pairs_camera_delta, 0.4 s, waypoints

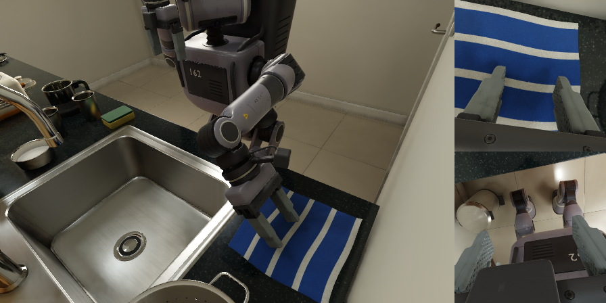R -172 -291 757, 9 77 64, -79 -33 51, 94. L 103 143 482, 57 81 16, -61 54 -58, 56. Camera 1378, -9 -77 -64

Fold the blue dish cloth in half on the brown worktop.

R: position x=+0 y=+0 z=+0 | L: position x=-1 y=+2 z=+0 rotation rx=-0.3 ry=+0.3 rz=+0.1
